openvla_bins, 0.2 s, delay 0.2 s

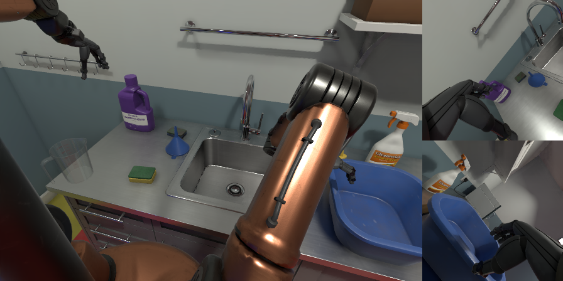R 372 116 665, 48 79 39, 85 -31 -42, 61, tips 13 2 105, 18 76 106, 3 76 105, -10 77 102. L -359 -216 687, -1 81 59, -27 56 -78, 81, tips 13 10 103, 18 -89 104, 3 -89 105, -11 -90 102. Camera 1567, 1 -81 -58

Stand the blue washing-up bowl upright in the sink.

127 129 129 127 130 128 195 128 128 128 128 128 128 128 128 128 128 128 128 128 128 128 128 128 128 255 128 128 128 128 128 128 128 128 128 128 128 128
